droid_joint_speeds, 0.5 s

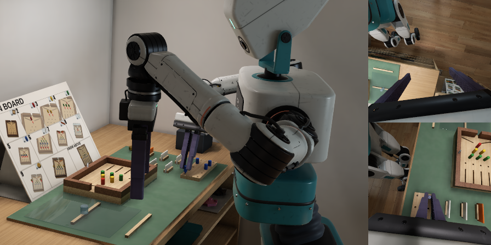R joints 88 115 -102 127 -77 67 -63, 265 -395 51, 14 36 -92, 94 -35 0, 10. L joints 122 72 -90 110 -69 115 -137, 359 361 289, 0 0 -100, 0 100 0, 128. Torso joints 329. Base. Camera 280 1494 733, 0 -96 -27, -100 -2 7

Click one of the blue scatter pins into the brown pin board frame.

[0.02, -0.54, 0.34, -0.27, 0.12, 0.20, 0.35, 1.00, 0.00, 0.00, 0.00, 0.00, 0.00, 0.00, 0.00, 0.00, 0.000, 0.000, 0.000, 0.000]
